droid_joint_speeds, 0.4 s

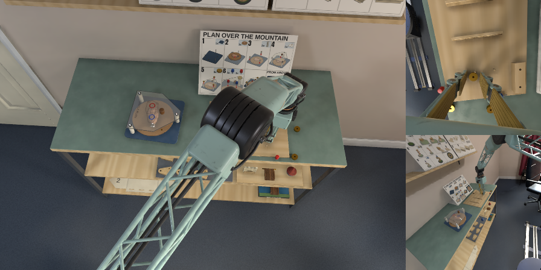R joints 35 66 66 0 48 -110, 843 -565 853, 0 0 -100, 97 -26 0, 42. Torso joints 224. Base. Camera 219 -289 2021, 46 2 -89, 6 -100 1

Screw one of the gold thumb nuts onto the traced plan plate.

[0.00, 0.00, 0.00, 0.00, 0.00, 0.00, 0.90, 0.000, 0.000, 0.000, 0.000]
